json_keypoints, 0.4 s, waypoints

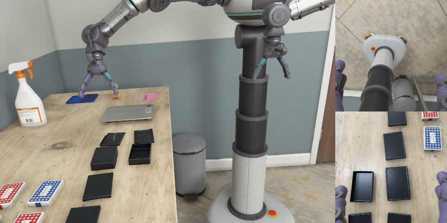R 313 -547 216, 56 4 -83, 7 -100 0, 83, tips 0 -50 96, 8 49 97, -8 49 97. L 273 -40 217, 0 0 -100, 0 -100 0, 83, tips 0 50 96, 8 -49 97, -8 -49 97. Camera 1032 -346 430, -93 -1 -37, 2 100 -7
{"right": {"points": [245.3, -552.3, 315.6, 309.1, -495.8, 216.6, 316.4, -598.7, 216.3], "thumb": [0.0, -49.9, 96.1], "index": [7.6, 49.0, 96.9], "middle": [-7.6, 49.0, 96.9]}, "left": {"points": [273.1, -40.1, 336.9, 273.1, -91.7, 216.8, 273.1, 11.5, 216.9], "thumb": [0.0, 50.0, 96.0], "index": [7.6, -49.3, 96.7], "middle": [-7.6, -49.3, 96.7]}}

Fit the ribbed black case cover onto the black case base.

{"right": {"points": [245.5, -552.5, 212.8, 309.2, -495.8, 113.9, 316.6, -598.7, 113.4]}, "left": {"points": [273.1, -40.2, 233.8, 273.1, -91.8, 113.8, 273.1, 11.4, 113.8]}}
